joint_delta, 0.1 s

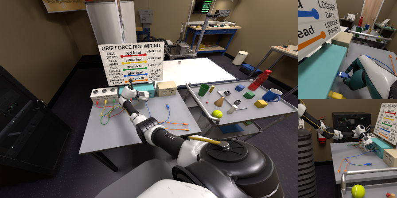R joints 44 -5 42 -52 -84 131, 616 -319 49, 41 -23 -88, -40 -91 6, 2, tips 13 36 124, 15 60 126, 6 45 63, -11 43 56, -22 42 51. Torso joints 396. Base. Camera 65 -43 650, 61 -35 -71, -50 -87 0

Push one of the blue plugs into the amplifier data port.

R524502456500514521498t509531485i507465482m500500501r500500500l500500500 B500500500
